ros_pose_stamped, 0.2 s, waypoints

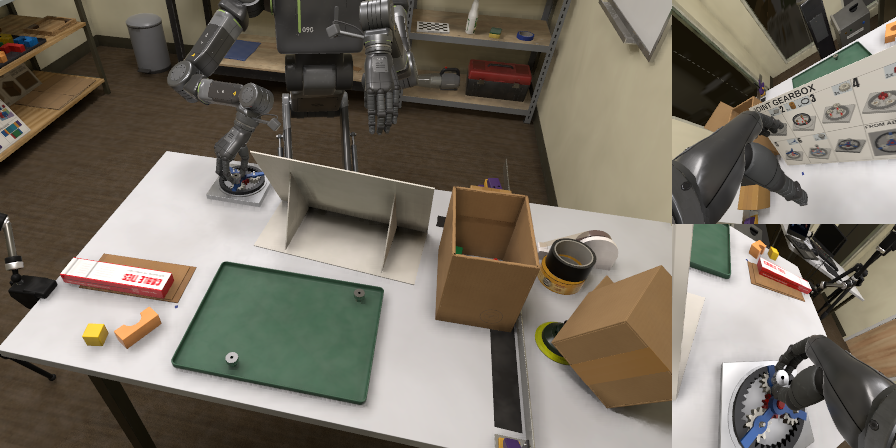R 515 -269 67, 0 1 -100, 61 -80 0, 19, tips 15 29 124, 24 63 125, 6 63 125, -10 43 56, -21 42 51. L 621 83 305, 0 0 -100, -100 0 0, 96, tips 15 12 123, 21 -106 124, 4 -106 125, -13 -107 122, -28 -104 102. Base. Camera 1611 -104 871, -73 8 -67, 9 100 2
right_pose: {position: {x: 0.5151, y: -0.2694, z: 0.0668}, orientation: {x: -0.947, y: -0.320, z: -0.003, w: 0.002}}
right_gripper: {position: 0.0191}
right_thumb: {thumb_x: 0.0151, thumb_y: 0.0291, thumb_z: 0.1242}
right_index: {index_x: 0.0241, index_y: 0.0633, index_z: 0.1249}
right_middle: {middle_x: 0.0059, middle_y: 0.0630, middle_z: 0.1248}
right_ring: {ring_x: -0.0097, ring_y: 0.0427, ring_z: 0.0556}
right_little: {little_x: -0.0214, little_y: 0.0416, little_z: 0.0508}
left_pose: {position: {x: 0.6212, y: 0.0829, z: 0.3047}, orientation: {x: 0.707, y: -0.707, z: 0.000, w: 0.001}}
left_gripper: {position: 0.0960}
left_thumb: {thumb_x: 0.0150, thumb_y: 0.0120, thumb_z: 0.1231}
left_index: {index_x: 0.0211, index_y: -0.1057, index_z: 0.1242}
left_middle: {middle_x: 0.0040, middle_y: -0.1062, middle_z: 0.1253}
left_ring: {ring_x: -0.0125, ring_y: -0.1069, ring_z: 0.1215}
left_little: {little_x: -0.0281, little_y: -0.1044, little_z: 0.1022}
base: {forward: 0.0000, left: 0.0000, turn_left: 0.000}

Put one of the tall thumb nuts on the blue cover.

right_pose: {position: {x: 0.5141, y: -0.2704, z: 0.0659}, orientation: {x: -0.840, y: -0.543, z: 0.003, w: 0.003}}
right_gripper: {position: 0.0223}
right_thumb: {thumb_x: 0.0151, thumb_y: 0.0280, thumb_z: 0.1242}
right_index: {index_x: 0.0241, index_y: 0.0663, index_z: 0.1249}
right_middle: {middle_x: 0.0059, middle_y: 0.0660, middle_z: 0.1248}
right_ring: {ring_x: -0.0098, ring_y: 0.0429, ring_z: 0.0553}
right_little: {little_x: -0.0211, little_y: 0.0416, little_z: 0.0508}
left_pose: {position: {x: 0.6207, y: 0.0821, z: 0.3052}, orientation: {x: 0.707, y: -0.707, z: -0.001, w: 0.000}}
base: {forward: -0.0001, left: 0.0002, turn_left: 0.000}
